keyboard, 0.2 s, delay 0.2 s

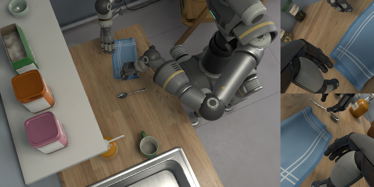R -135 1222 732, 0 100 -2, 14 -2 -99, 50, tips 12 8 104, 18 70 105, 4 71 106, -10 71 102, -23 73 92. L -39 1213 578, 4 100 -6, 99 -5 -14, 20, tips 13 -23 104, 17 -56 105, 3 -56 105, -11 -57 102, -23 -58 92. Camera 1275, 0 93 37, 100 0 0

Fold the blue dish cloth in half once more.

L> a4 f4 s2 q8
